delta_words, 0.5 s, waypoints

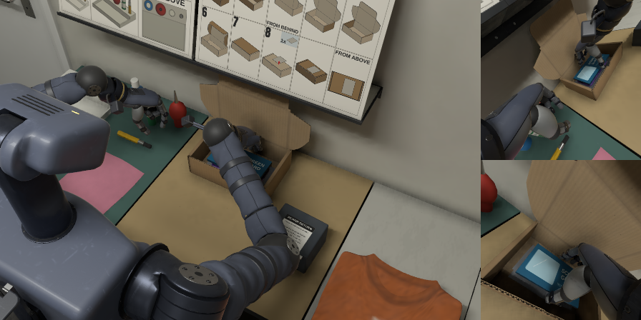R -28 1076 932, 0 100 0, 50 0 86, 82, tips 16 0 126, 21 96 127, 4 99 126, -13 97 121, -27 93 108. L -247 1009 982, 12 99 -7, -86 6 -50, 16, tips 15 -25 124, 15 -68 125, 7 -43 74, -10 -40 66, -21 -39 60. Base. Camera 1135, -2 76 65, 100 2 0

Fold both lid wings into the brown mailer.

R right 4 up 54 near 10 tipaway 3 tipleft 6 open 11t499491498i500505498m500502500r500506500l499508497 L right 0 open 1t500500500i500500500m500500500r500500500l500500500 B500500500
